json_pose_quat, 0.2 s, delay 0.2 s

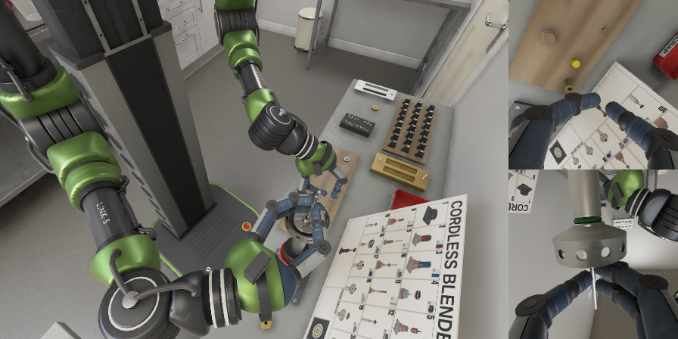R 475 -82 1118, 2 100 0, -100 2 0, 0, tips 0 -9 144, 12 9 145, -12 8 146. L 450 106 896, 44 1 -90, 70 62 35, 21, tips 0 22 146, 12 -1 142, -12 -30 147. Base. Camera 521 -265 1434, -38 47 -79, 78 63 0
{"right": {"position": [0.475, -0.082, 1.118], "rotation": [0.505, -0.496, 0.505, 0.494], "gripper": 0.000, "thumb": [0.000, -0.009, 0.144], "index": [0.012, 0.009, 0.145], "middle": [-0.012, 0.008, 0.146]}, "left": {"position": [0.450, 0.106, 0.896], "rotation": [0.198, 0.423, 0.878, 0.103], "gripper": 0.021, "thumb": [0.000, 0.022, 0.146], "index": [0.012, -0.001, 0.142], "middle": [-0.012, -0.030, 0.147]}, "base": [0.000, 0.000, 0.000]}

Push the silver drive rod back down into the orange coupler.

{"right": {"position": [0.475, -0.082, 1.117], "thumb": [0.000, 0.007, 0.137], "index": [0.012, -0.005, 0.139], "middle": [-0.012, -0.007, 0.138]}, "left": {"position": [0.445, 0.092, 0.976], "rotation": [0.094, 0.554, 0.826, 0.049], "gripper": 0.020, "index": [0.012, -0.002, 0.141]}}
